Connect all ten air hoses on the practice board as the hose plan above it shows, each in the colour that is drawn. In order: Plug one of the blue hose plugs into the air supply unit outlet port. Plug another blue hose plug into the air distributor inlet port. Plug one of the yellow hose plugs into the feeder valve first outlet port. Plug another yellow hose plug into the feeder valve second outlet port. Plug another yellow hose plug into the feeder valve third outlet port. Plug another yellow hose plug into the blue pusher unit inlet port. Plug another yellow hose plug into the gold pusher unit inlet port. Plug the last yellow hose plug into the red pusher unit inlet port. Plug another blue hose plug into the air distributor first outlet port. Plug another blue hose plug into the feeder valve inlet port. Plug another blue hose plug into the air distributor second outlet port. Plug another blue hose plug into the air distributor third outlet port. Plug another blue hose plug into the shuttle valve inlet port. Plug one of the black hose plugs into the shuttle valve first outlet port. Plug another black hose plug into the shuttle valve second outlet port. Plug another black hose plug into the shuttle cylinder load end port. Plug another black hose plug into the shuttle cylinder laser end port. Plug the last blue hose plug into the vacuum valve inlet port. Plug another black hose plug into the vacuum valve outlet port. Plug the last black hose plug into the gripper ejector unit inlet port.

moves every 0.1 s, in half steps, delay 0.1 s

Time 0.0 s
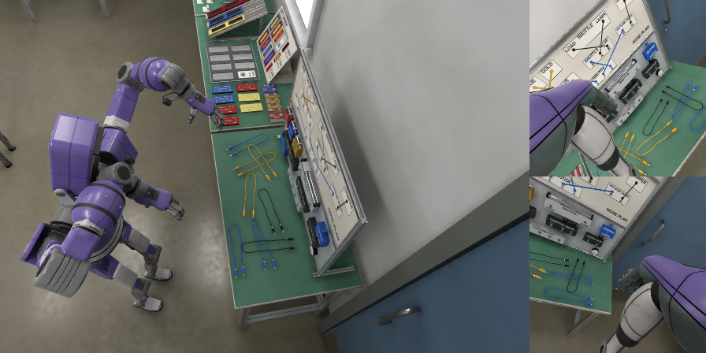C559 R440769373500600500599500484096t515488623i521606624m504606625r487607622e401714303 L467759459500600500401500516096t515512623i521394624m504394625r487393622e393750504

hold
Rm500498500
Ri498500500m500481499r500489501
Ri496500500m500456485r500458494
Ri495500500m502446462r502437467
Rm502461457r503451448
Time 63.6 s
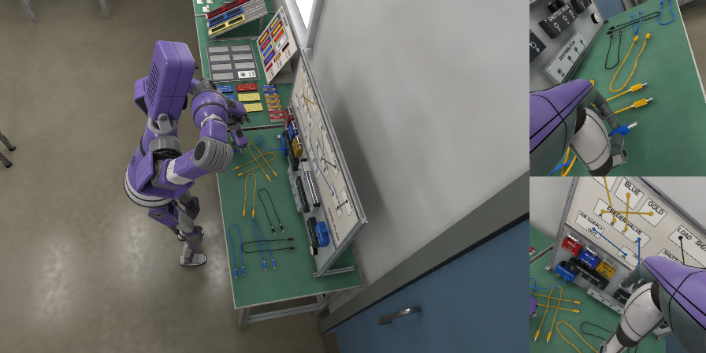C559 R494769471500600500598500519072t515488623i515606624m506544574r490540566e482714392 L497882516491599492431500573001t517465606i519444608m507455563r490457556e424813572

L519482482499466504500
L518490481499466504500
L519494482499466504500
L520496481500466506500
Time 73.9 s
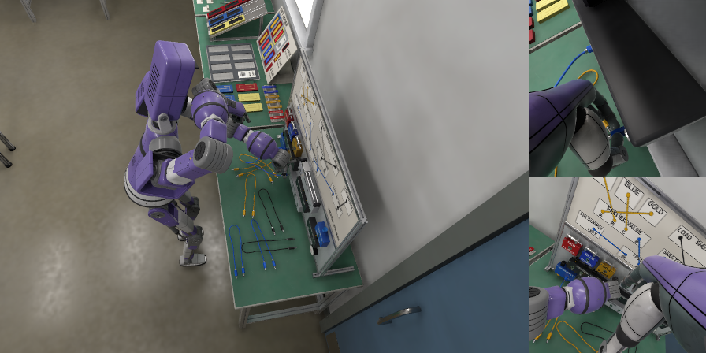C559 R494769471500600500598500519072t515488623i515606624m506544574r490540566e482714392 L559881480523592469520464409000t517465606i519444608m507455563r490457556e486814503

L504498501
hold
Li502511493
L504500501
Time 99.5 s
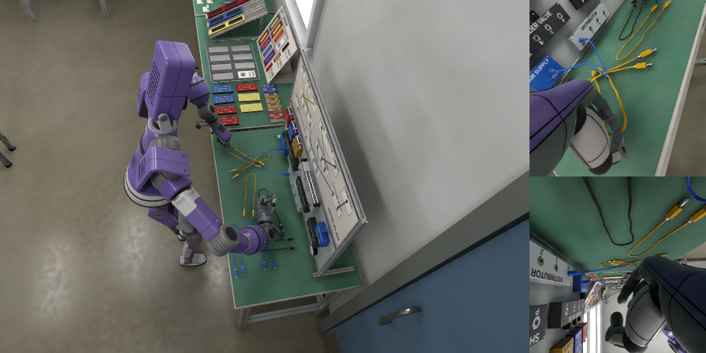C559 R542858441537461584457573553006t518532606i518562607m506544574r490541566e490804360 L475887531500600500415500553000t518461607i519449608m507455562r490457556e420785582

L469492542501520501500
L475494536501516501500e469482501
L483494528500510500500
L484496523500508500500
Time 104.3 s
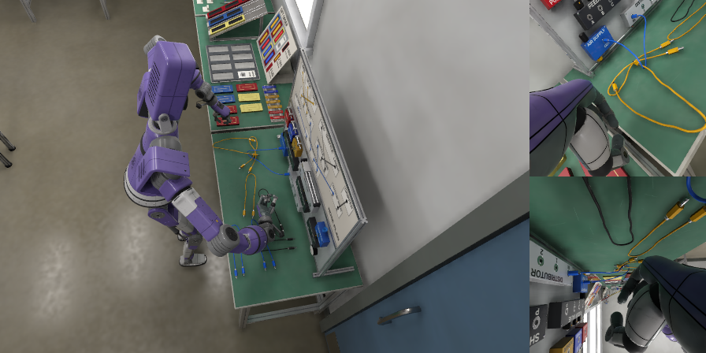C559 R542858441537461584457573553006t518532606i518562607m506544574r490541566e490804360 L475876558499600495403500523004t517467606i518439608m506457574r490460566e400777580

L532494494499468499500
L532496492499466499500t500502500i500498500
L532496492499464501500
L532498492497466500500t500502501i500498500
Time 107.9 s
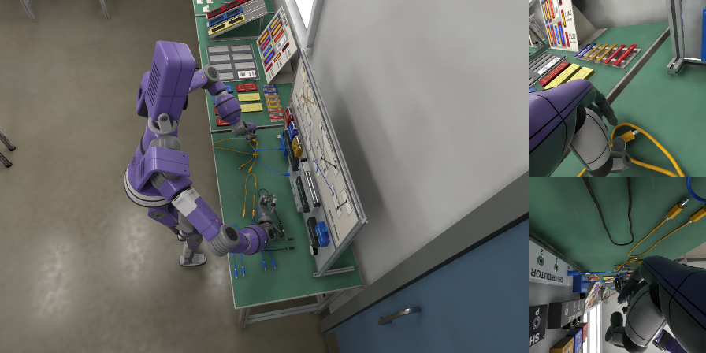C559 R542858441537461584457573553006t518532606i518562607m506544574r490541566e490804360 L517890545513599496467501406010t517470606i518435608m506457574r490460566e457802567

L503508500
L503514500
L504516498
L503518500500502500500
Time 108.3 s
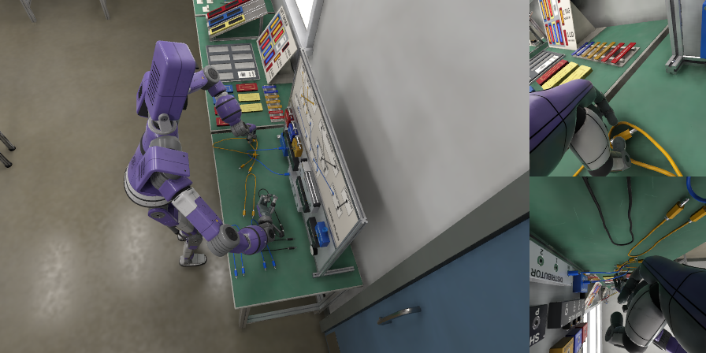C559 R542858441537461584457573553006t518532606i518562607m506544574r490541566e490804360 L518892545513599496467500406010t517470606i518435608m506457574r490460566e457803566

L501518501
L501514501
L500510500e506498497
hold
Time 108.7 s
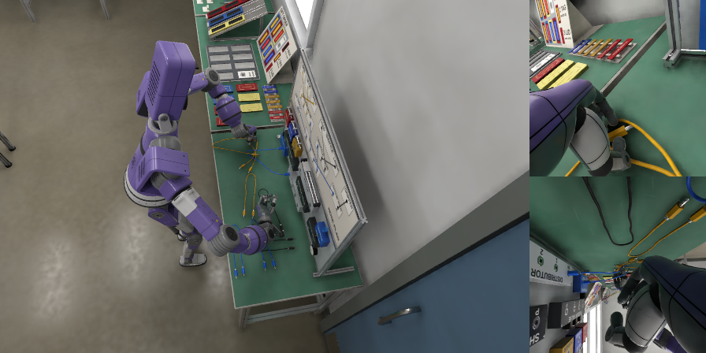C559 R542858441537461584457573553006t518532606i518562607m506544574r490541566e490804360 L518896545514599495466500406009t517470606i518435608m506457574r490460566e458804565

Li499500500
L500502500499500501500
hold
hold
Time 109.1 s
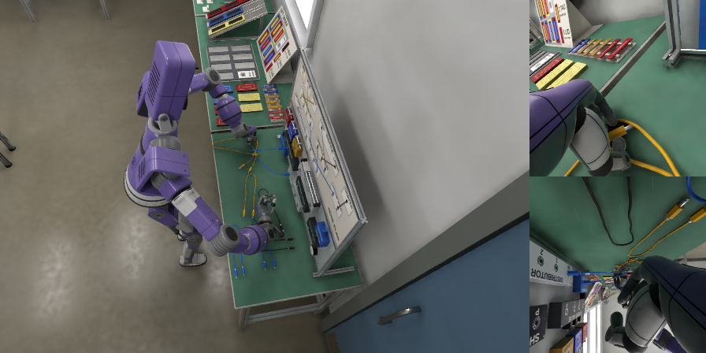C559 R542859441537461584457573553006t518532606i518562607m506544574r490541566e490804360 L518896545513599495466500406009t518470606i518435607m506457574r490460566e459804565

hold
hold
hold
Li500500501
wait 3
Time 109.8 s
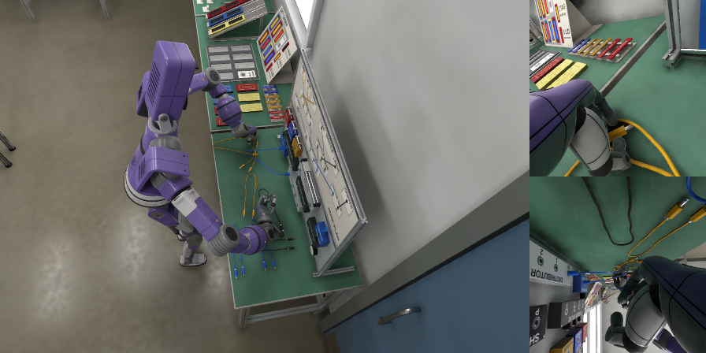C559 R542858441537461584457573553006t518532606i518562607m506544574r490541566e490804360 L518895545513599495466500406009t518470606i518435608m506457574r490460566e459804565

Li499501501
hold
hold
hold
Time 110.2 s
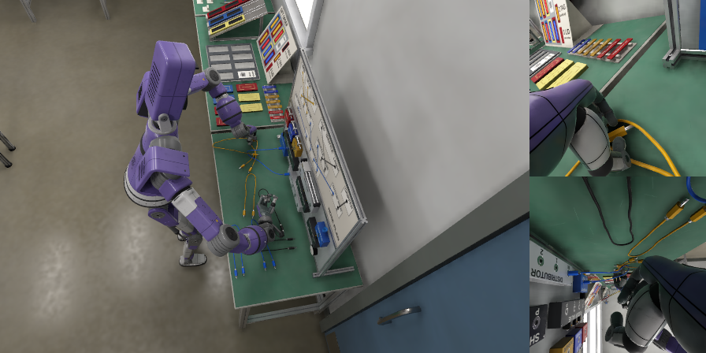C559 R542858441537461584457573553006t518532606i518562607m506544574r490541566e490804360 L518895545513599495466500406009t518470606i517436608m506457574r490460566e459804565

hold
Lt500495500i501506500
hold
L499502499i500501499
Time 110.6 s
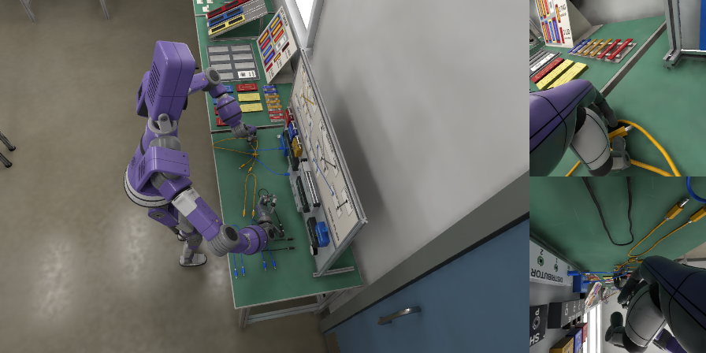C559 R542858441537461584457573553006t518532606i518562607m506544574r490541566e490804360 L518895545514599495467500406006t517468606i518437609m506457574r490460566e459804565

hold
hold
Lt500498500
Lt500498500
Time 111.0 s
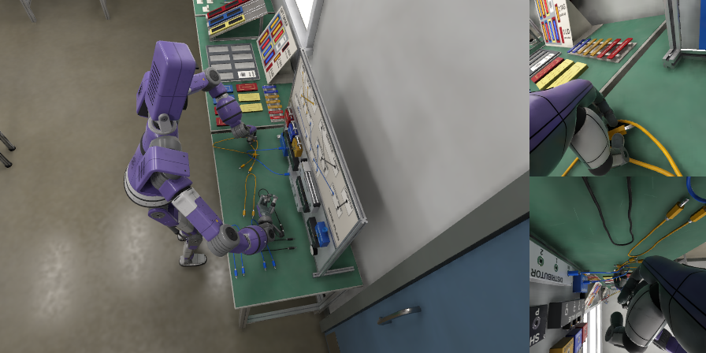C559 R542858441537461584457573553006t518532606i518562607m506544574r490541566e490804360 L518895545513599495466500406004t517465606i518437608m506457574r490460566e459804565

Lt500498500
Lt500502500
L500498500t501500499i501504499m500500499r500500499
L500490500t501499498m500500497r500500497
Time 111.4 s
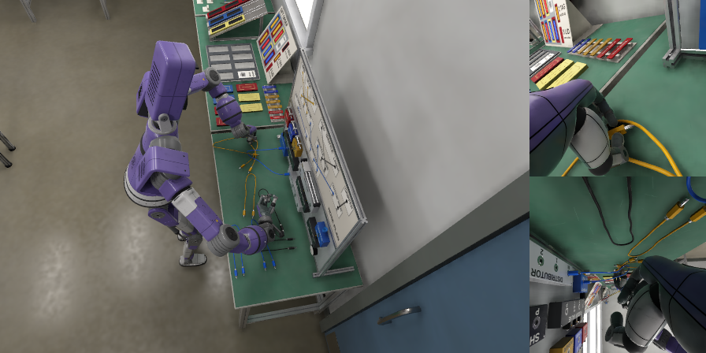C559 R542858441537461584457573553006t518532606i518562607m506544574r490541566e490804360 L518895545513599495466500406003t517465606i518437608m506457574r490460566e459804565

L501484499t500497498i500504498m500500497
L500482500t500496499i500503499m500500497r500500497
L500482500t500503502i500499502m500500503r500500502
L500482503t500500502i500503502r500500503
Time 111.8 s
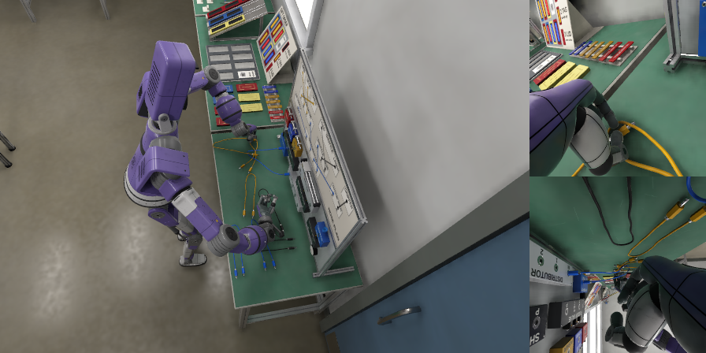C559 R542858441537461584457573553006t518532606i518562607m506544574r490541566e490804360 L518892545513599495466500406000t518462605i518441606m506457570r490460563e458803566

L500482503t499499501
L499482501t499497500i500505500
L500486500t500496500i501505500
L500494500i501505499
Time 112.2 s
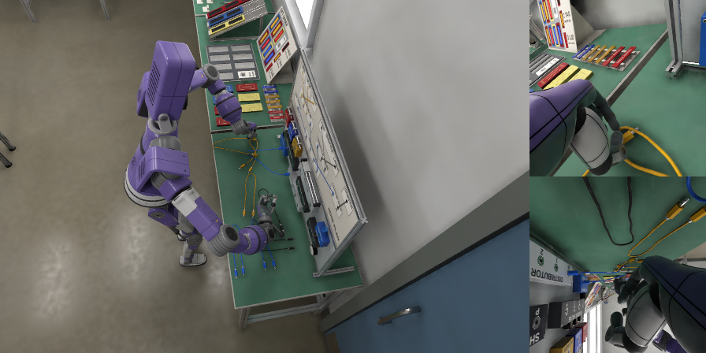C559 R542858441537461584457573553006t518532606i518562607m506544574r490541566e490804360 L518888545513599495466500406000t517461606i519445608m506457574r490460566e457801567

L500498500t500497500
Lt500500499
Lt501495497i501506497m500500498r500500498
L493496499t502491494i502510494m500500497r500500497
L480484495t502490494i502510494m500500497r500500497
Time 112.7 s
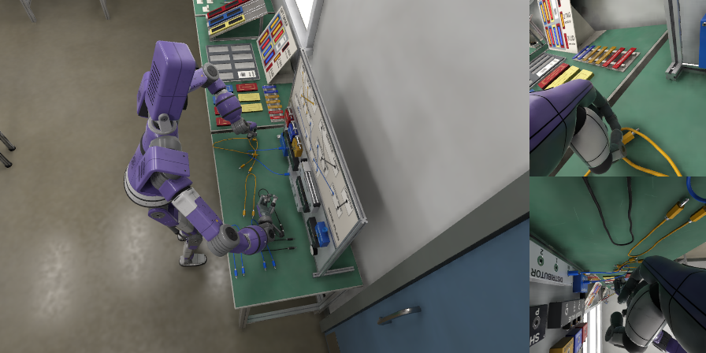C559 R542858441537461584457573553006t518532606i518562607m506544574r490541566e490804360 L517887545513599495466500406000t518459606i519449607m506457572r490460564e457800568

L460474488500498500500
L437476477500494503500t501495497i501504497m500500501r500500501e482490514
L419486469500492506500t500501500i500497500m500500502r500500502
L415502465502490507500t500506501i499492501m500500502r500500503
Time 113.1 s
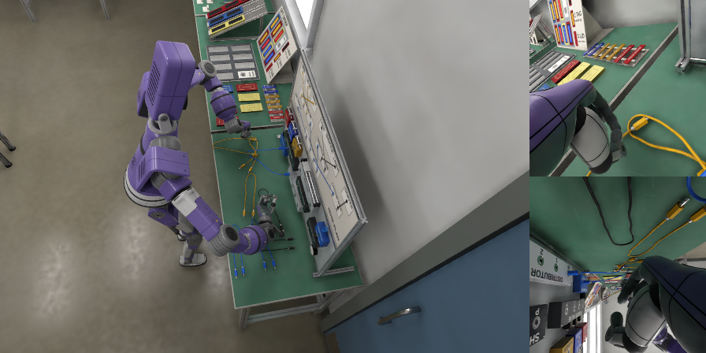C559 R542858441537461584457573553006t518532606i518562607m506544574r490541566e490804360 L505882540512599496470499405000t518460606i519448607m506457572r490460564e452799571

L411514464502486510500t500504501i499494501m500500502e497522494
L412518466503486511500t500507500i499493500
L412518468503486511500t500503500i500497500
L412514468502486510500t500506501i499494500e495528487
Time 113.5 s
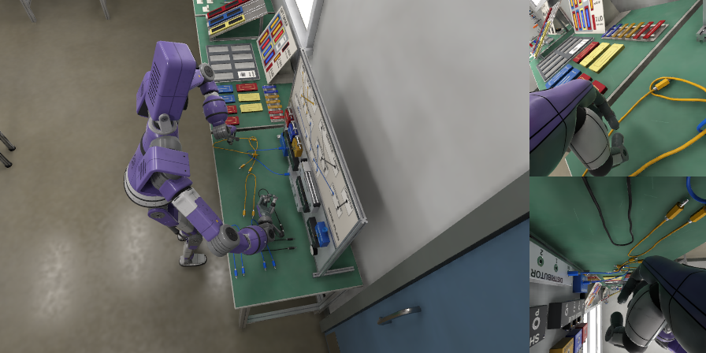C559 R542859441537461584457573553006t518532606i518562607m506544574r490541566e490804360 L488885534506600498478499402002t518466606i518441608m506457574r490460566e451803570

L420512472502486510500t500504500
L443510480502490507500t500504500i499496500
L465510487502494504500
L487504493
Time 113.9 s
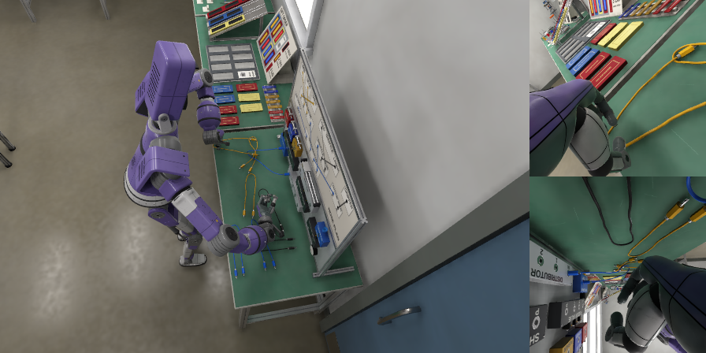C559 R542858441537461584457573553006t518532606i518562607m506544574r490541566e490804360 L472888529501600500487500401010t518470607i518435608m506457574r490460566e450809568

hold
hold
hold
L500506500500502500500
L499512499
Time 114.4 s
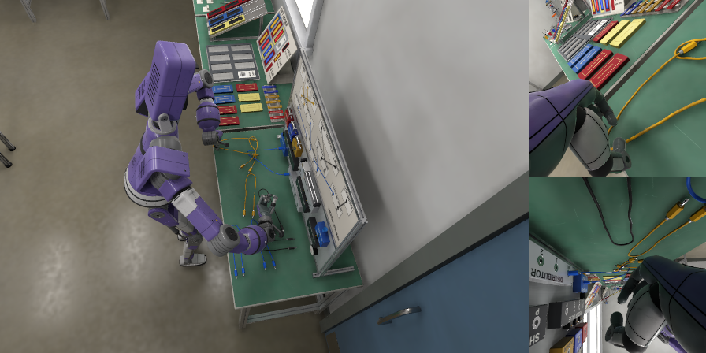C559 R542858441537461584457573553006t518532606i518562607m506544574r490541566e490804360 L472888528500600500488500401010t518471607i517435608m506457574r490460566e450810567

L499518499499502501500
L501520499499504501500
L501522499500504500500
L500522500
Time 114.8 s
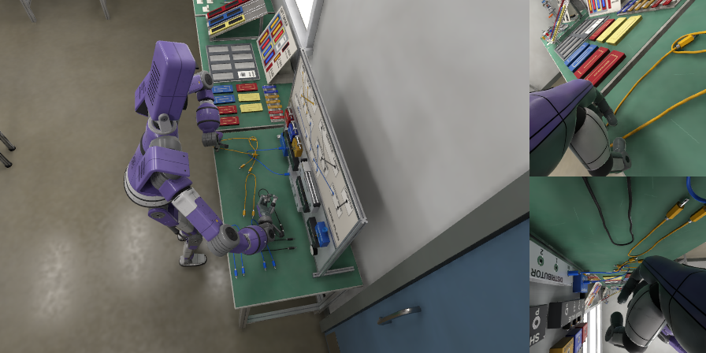C559 R542858441537461584457573553006t518532606i518562607m506544574r490541566e490804360 L472892528500600499485499401010t518471607i517435608m506457574r490460566e450812566

L501518501500502500500
L503510500e510500495
L501504499
hold
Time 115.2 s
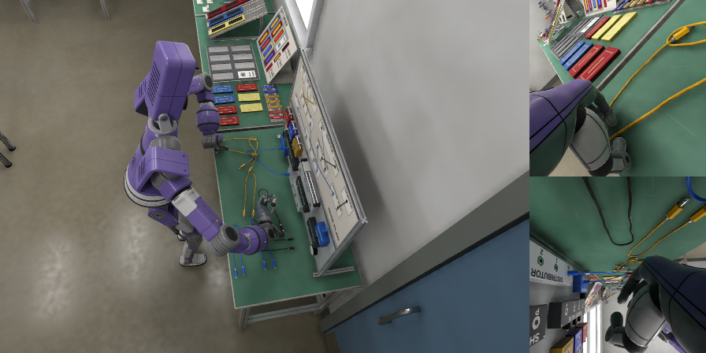C559 R542858441537461584457573553006t518532606i518562607m506544574r490541566e490804360 L472895528500600500484500401010t518471607i517435608m506457574r490460566e451812565

hold
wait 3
L500502500
hold
L500502500
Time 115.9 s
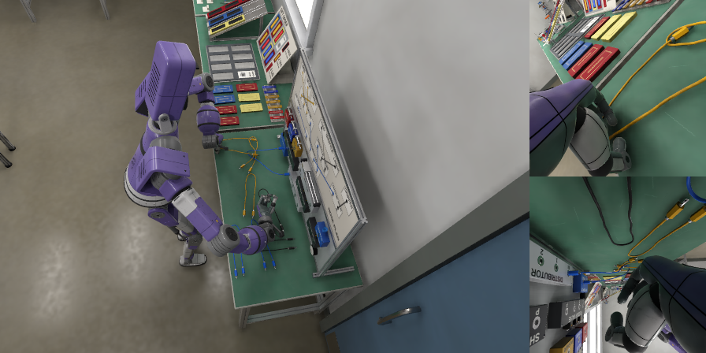C559 R542858441537461584457573553006t518532606i518562607m506544574r490541566e490804360 L472895528500600500484500401010t518471607i517435608m506457574r490460566e451812565

L500502500
L500504500
hold
L500502500
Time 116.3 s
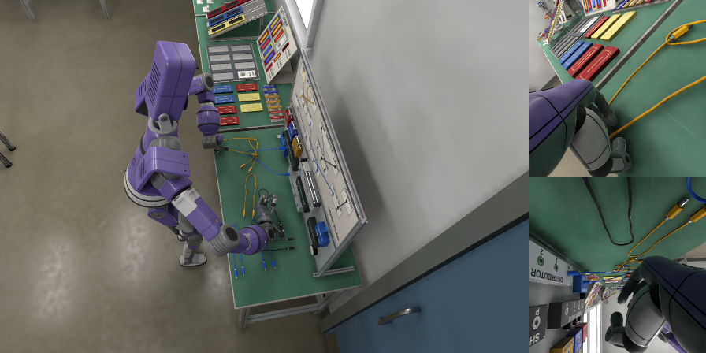C559 R542858441537461584457573553006t518532606i518562607m506544574r490541566e490804360 L472896528500600500484500401010t518471607i517435608m506457574r490460566e451813565

hold
hold
Lt500495500i501505501
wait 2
Lt500498500i500505500
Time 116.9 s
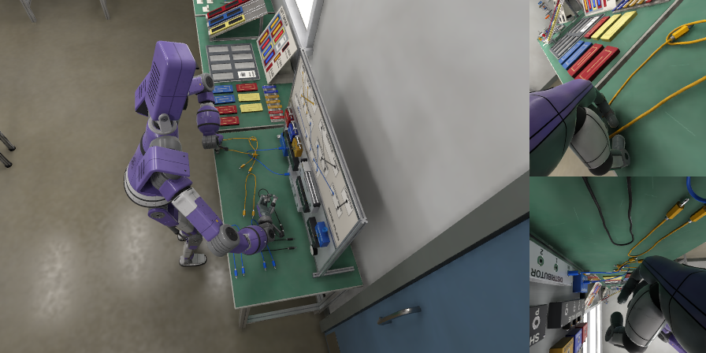C559 R542858441537461584457573553006t518532606i518562607m506544574r490541566e490804360 L472896528500600500484500401004t518467607i518439608m506457574r490460566e451813565

Li500505500
Lt500498500i500505500
Lt500498500i501505500
Lt500497500i501505500
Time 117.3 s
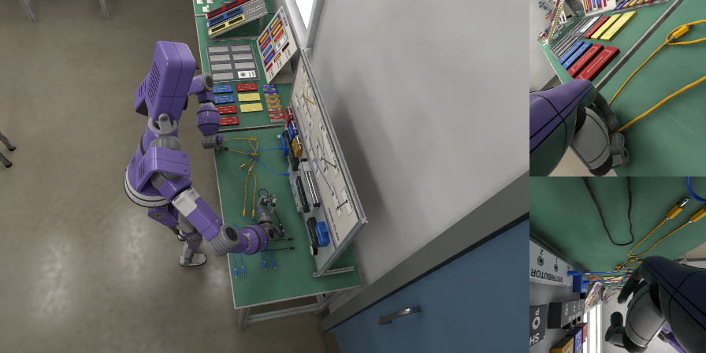C559 R542858441537461584457573553006t518532606i518562607m506544574r490541566e490804360 L472896528500600500484500401000t518464607i519444608m507457574r490460566e451813565

Lt500497500i501505500
Lt500497499i500505499
Lt500496499
Lt500495499i501505498
Lt500499499i500501499
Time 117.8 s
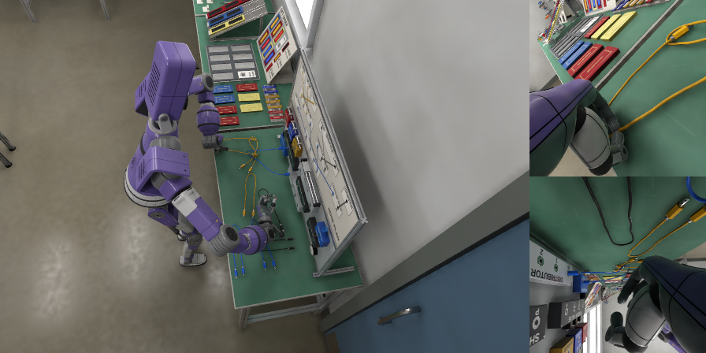C559 R542858441537461584457573553006t518532606i518562607m506544574r490541566e490804360 L472896528500600500484500401000t518462607i519447608m507457574r490460566e451813565

Lt500497498i501504498m500500499r500500499
Lt500496497i501505497m500500497r500500497
hold
Lm500500497r500500497
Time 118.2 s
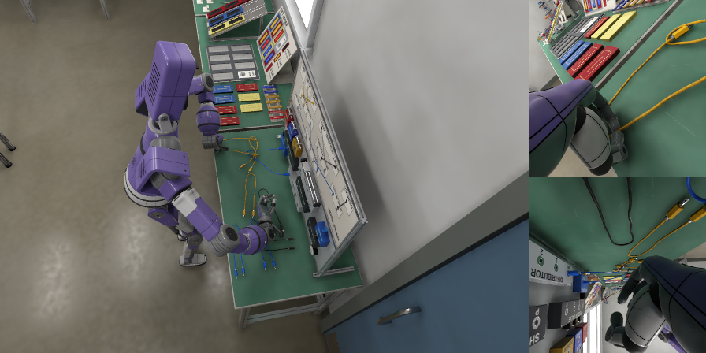C559 R542858441537461584457573553006t518532606i518562607m506544574r490541566e490804360 L472896528500600500484500401000t518462607i519448608m507457572r490460564e451813565

L500496500t500494497i501506497m500500497r500500497
L499490501m500500497
L500486503i501506497m500500497r500500497
L501484501m500500497
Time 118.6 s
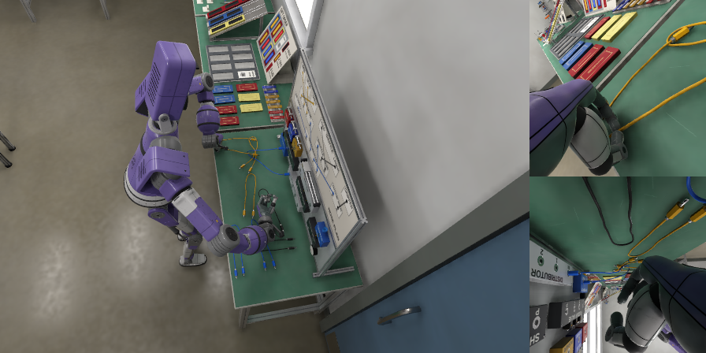C559 R542858441537461584457573553006t518532606i518562607m506544574r490541566e490804360 L472894528500600499484499401000t518462606i519448608m507456568r490460560e450812566

L503482500m500500497r500499497
L503480500m500500497
L501482501r500499498
L501482501m500499498r500499499
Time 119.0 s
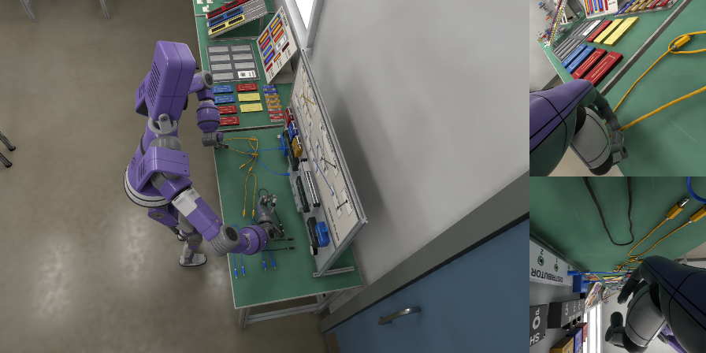C559 R542858441537461584457573553006t518532606i518562607m506544574r490541566e490804360 L472890528500600499484499401000t518462606i519448608m507456564r490459557e450810567

L501486499r500499499
Lm500499499r500499499
L500500500
hold
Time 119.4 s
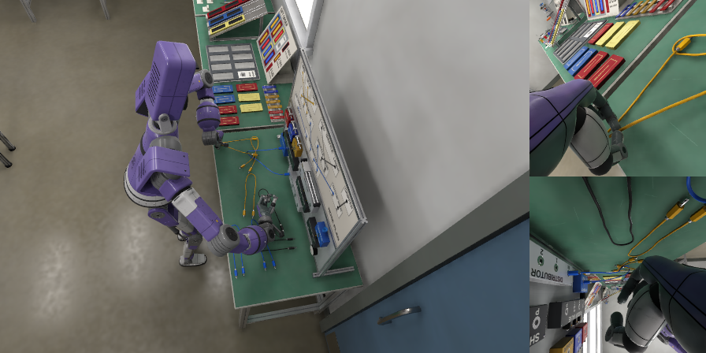C559 R542858441537461584457573553006t518532606i518562607m506544574r490541566e490804360 L472888528500600499484499401000t518462606i519448608m507455563r490457556e450809567

hold
hold
L497494500501500501500
L492488500502500504500
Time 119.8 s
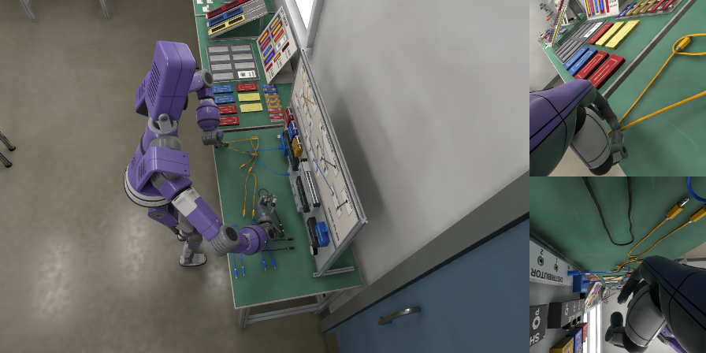C559 R542858441537461584457573553006t518532606i518562607m506544574r490541566e490804360 L472888528499600500484500401000t518462606i519448608m507455563r490457556e450809567

L485482502502500507500
L479478502502500507500
L478476504502500507500
L480476504502500510500e502486507
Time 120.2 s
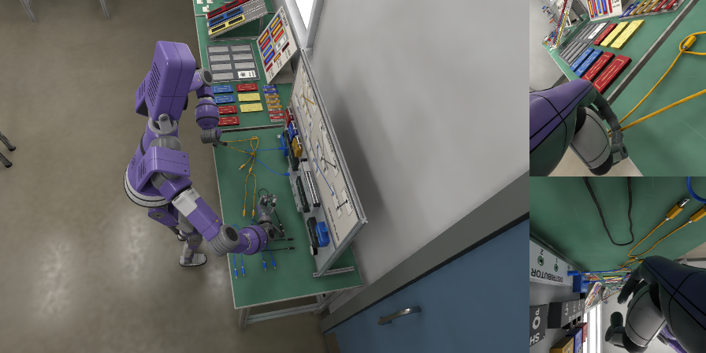C559 R542858441537461584457573553006t518532606i518562607m506544574r490541566e490804360 L468884528495600501484500401000t518462606i519448608m507455563r490457556e449808568

L483474504502500510500
L485472502502500510500
L490470502502500510500
L494470500502500510500
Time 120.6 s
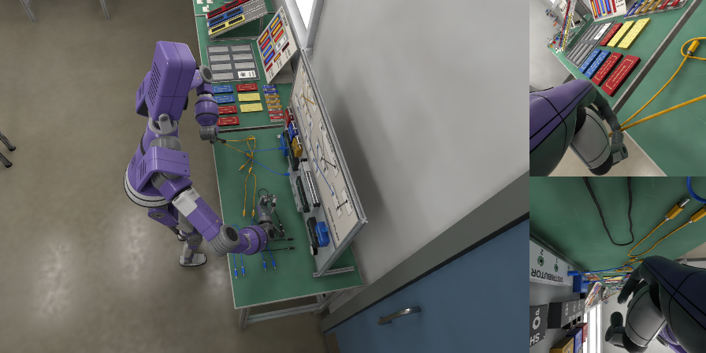C559 R542858441537461584457573553006t518532606i518562607m506544574r490541566e490804360 L464878529488599502484500401000t518462606i519448608m507455563r490457556e449806570

L499468501502500510500
L500466503502500510500e517474502
L500468503502500510500e527466500
L500468500502500510500e527466497
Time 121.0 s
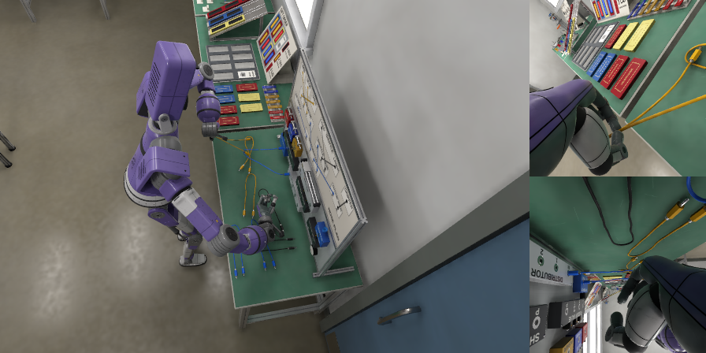C559 R542858441537461584457573553006t518532606i518562607m506544574r490541566e490804360 L464870530480598503483500401000t518462606i519448608m507455563r490457556e452800571

L500468500502500510500e525466496
L500466500502500510500e524466498
L499466501502500510500e521466498
L497464503502500510500e517466499
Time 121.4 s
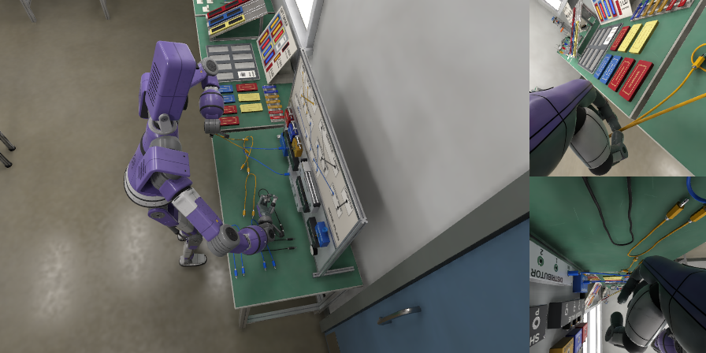C559 R542859441537461584457573553006t518532606i518562607m506544574r490541566e490804360 L464862530474596505483500401000t518462606i519448608m507455563r490457556e457792570

L497466500502500510500e515468498
L497470500502500513500e514470497
L499470501503500511500e513468495
L497470500502500510500
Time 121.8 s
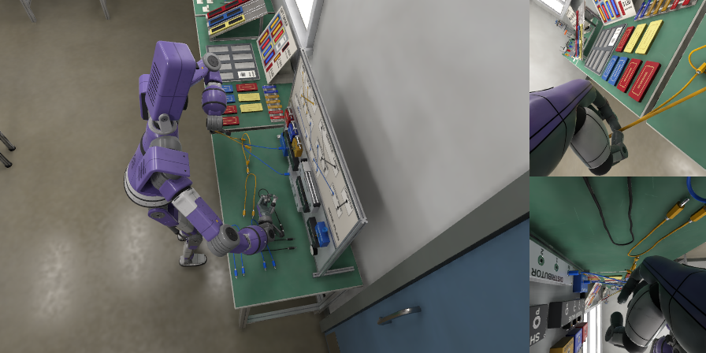C559 R543858441537461584457573553006t518532606i518562607m506544574r490541566e490804360 L463855530466594506483500401000t518462606i520449608m507455563r490457556e460785570

L497476500502500507500e508478500
L499486501t500493497
L499492501500500503500
Li501506497
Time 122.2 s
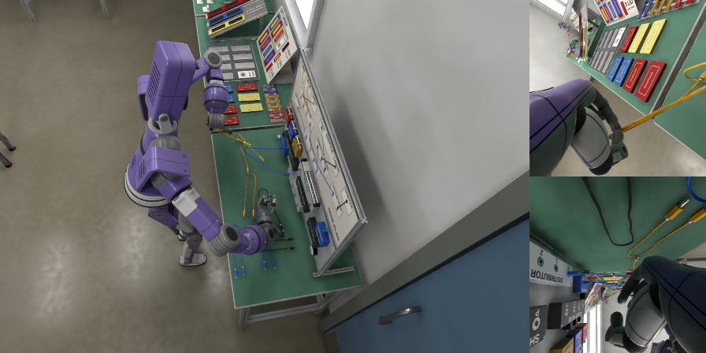C559 R542858441537461584457573553006t518532606i518562607m506544574r490541566e490804360 L463851530462592507483500401000t518461607i520449608m507455563r490457556e461782569

hold
hold
Lt500493496
hold
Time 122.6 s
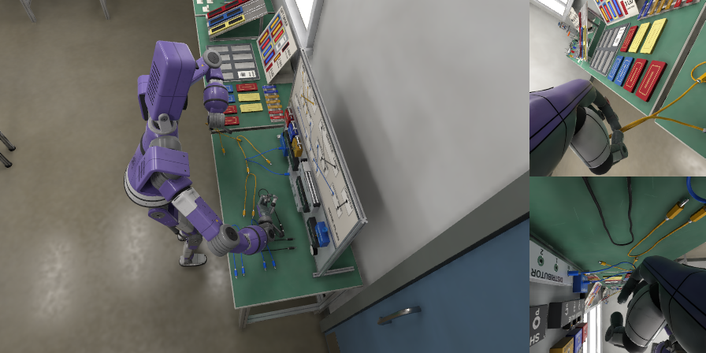C559 R542858441537461584457573553006t518532606i518562607m506544574r490541566e490804360 L463851530462592507483500401000t518461607i520449608m507455563r490457556e461782569

hold
hold
hold
hold
